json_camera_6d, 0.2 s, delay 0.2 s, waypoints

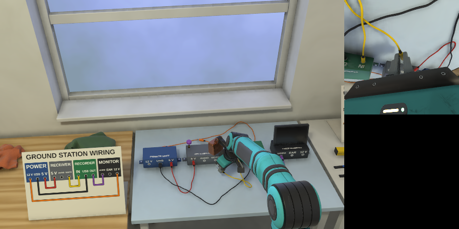R 233 257 1640, -19 62 76, -76 40 -51, 10. Camera 1253, -3 -80 -59
{"arm": {"position": [0.233, 0.257, 1.640], "rotation": [0.622, 0.676, -0.395, -0.760, 0.400, -0.512], "gripper": 0.010}}

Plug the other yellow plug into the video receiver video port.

{"arm": {"position": [0.220, 0.247, 1.676], "rotation": [0.164, 0.818, -0.552, -0.986, 0.125, -0.108], "gripper": 0.000}}
